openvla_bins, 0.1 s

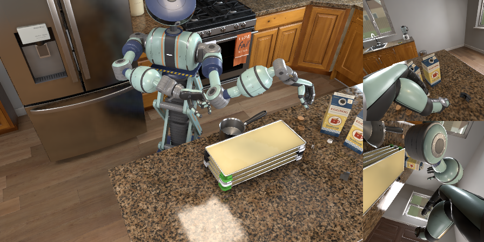R 98 -33 1270, 42 81 -41, 91 -36 21, 15, tips 15 26 124, 15 68 125, 6 44 74, -10 40 66. L 558 -81 1330, 24 89 38, -90 35 -25, 30, tips 53 -19 120, 21 -63 125, 4 -64 126, -13 -64 122. Camera 1168, -2 -74 -67

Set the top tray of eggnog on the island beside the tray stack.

133 135 127 138 141 124 41 128 128 128 128 128 128 128 128 128 128 128 128 131 130 131 138 120 136 79 128 128 128 128 128 128 128 128 128 128 128 128
